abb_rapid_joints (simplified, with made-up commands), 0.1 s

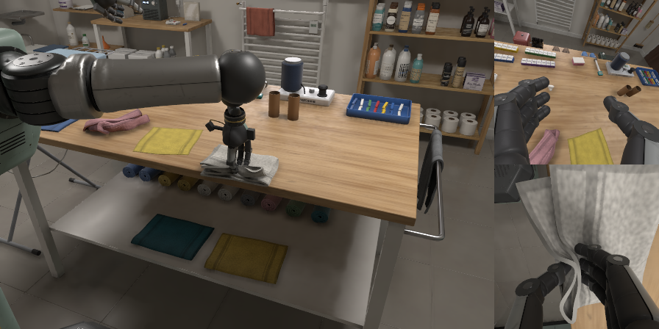R joints 95 66 -106 99 -76 -2 122, 506 -418 873, 6 0 -100, 100 1 6, 6, tips 0 -15 146, 23 7 148, 0 8 148, -23 6 147. L joints 137 24 -124 97 -42 -8 -105, 737 77 1246, 81 -20 -55, -10 -97 20, 76, tips 0 48 145, 23 -46 147, 0 -46 147, -23 -46 147. Torso joints 719. Camera -398 -818 1466, 80 32 -51, 37 -93 -1
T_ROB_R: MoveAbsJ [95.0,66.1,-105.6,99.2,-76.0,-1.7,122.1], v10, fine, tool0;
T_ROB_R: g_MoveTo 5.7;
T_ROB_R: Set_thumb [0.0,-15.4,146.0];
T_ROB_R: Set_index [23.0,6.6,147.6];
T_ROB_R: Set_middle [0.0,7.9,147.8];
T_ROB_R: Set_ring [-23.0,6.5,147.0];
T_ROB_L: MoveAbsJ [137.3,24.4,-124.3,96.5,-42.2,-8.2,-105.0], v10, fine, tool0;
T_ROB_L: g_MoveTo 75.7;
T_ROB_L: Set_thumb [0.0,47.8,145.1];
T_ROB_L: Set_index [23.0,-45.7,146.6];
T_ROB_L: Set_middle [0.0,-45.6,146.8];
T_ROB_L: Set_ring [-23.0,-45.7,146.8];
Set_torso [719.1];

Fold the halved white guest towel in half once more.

T_ROB_R: MoveAbsJ [94.8,66.1,-105.7,99.3,-75.8,-1.8,122.2], v20, fine, tool0;
T_ROB_R: g_MoveTo 0.0;
T_ROB_R: Set_thumb [0.0,-12.6,144.7];
T_ROB_R: Set_index [23.0,1.3,146.4];
T_ROB_R: Set_middle [0.0,1.5,146.7];
T_ROB_R: Set_ring [-23.0,1.5,146.6];
T_ROB_L: g_MoveTo 75.5;
T_ROB_L: Set_thumb [0.0,47.5,145.1];
T_ROB_L: Set_index [23.0,-45.2,146.6];
T_ROB_L: Set_middle [0.0,-45.4,146.8];
T_ROB_L: Set_ring [-23.0,-45.4,146.8];
